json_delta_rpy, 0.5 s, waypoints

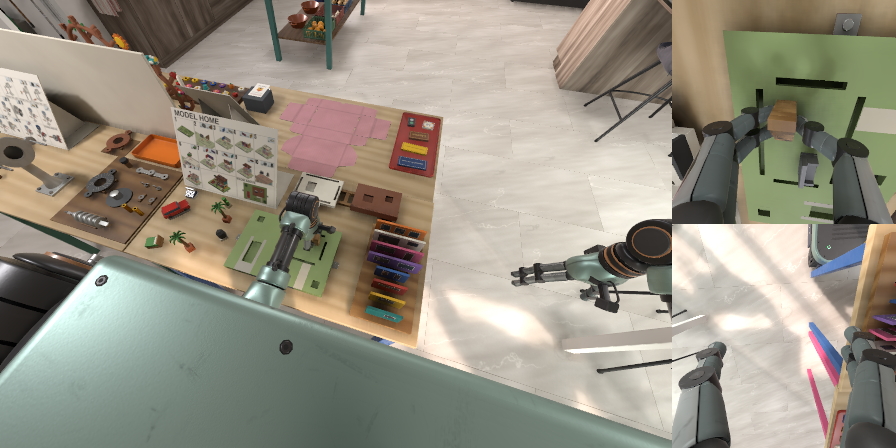R 416 -415 216, 0 0 -100, 0 100 0, 126, tips 0 -75 146, 12 74 147, -12 74 147. L 456 207 25, 10 0 -100, -100 0 -10, 16, tips 0 18 144, 12 -16 146, -12 -16 146. Base. Camera 117 19 769, 49 15 -86, 30 -96 0

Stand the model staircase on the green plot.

{"right": {"position": {"x": 1.8, "y": -6.3, "z": 0.3}, "rotation": {"roll": 0.0, "pitch": 0.1, "yaw": -2.5}, "grip": 0.79, "thumb": {"thumb_x": 0.0, "thumb_y": 16.3, "thumb_z": -0.1}, "index": {"index_x": 0.0, "index_y": -18.6, "index_z": -0.1}, "middle": {"middle_x": 0.0, "middle_y": -18.6, "middle_z": -0.1}}, "left": {"position": {"x": 0.3, "y": -0.7, "z": -0.3}, "grip": 0.17, "thumb": {"thumb_x": 0.0, "thumb_y": 3.4, "thumb_z": 0.3}, "index": {"index_x": 0.0, "index_y": -3.3, "index_z": 0.1}, "middle": {"middle_x": 0.0, "middle_y": -3.2, "middle_z": 0.2}}}
